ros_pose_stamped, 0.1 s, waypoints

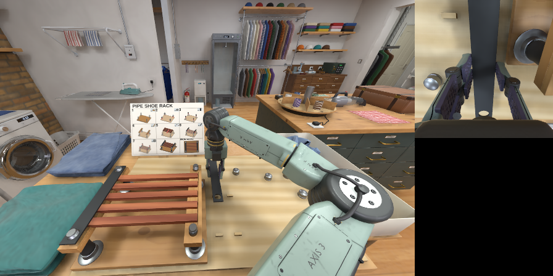R 636 -190 74, -4 1 -100, 26 97 0, 36. Base. Camera 242 -28 511, 81 -26 -52, -31 -95 0
pose: {position: {x: 0.6362, y: -0.1902, z: 0.0741}, orientation: {x: -0.131, y: -0.991, z: -0.001, w: 0.019}}
gripper: {position: 0.0356}
base: {forward: 0.0000, left: 0.0000, turn_left: 0.000}

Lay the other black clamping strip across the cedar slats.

pose: {position: {x: 0.6298, y: -0.1844, z: 0.1307}, orientation: {x: -0.131, y: -0.991, z: -0.004, w: 0.018}}
gripper: {position: 0.0000}
base: {forward: -0.0005, left: -0.0001, turn_left: 0.000}
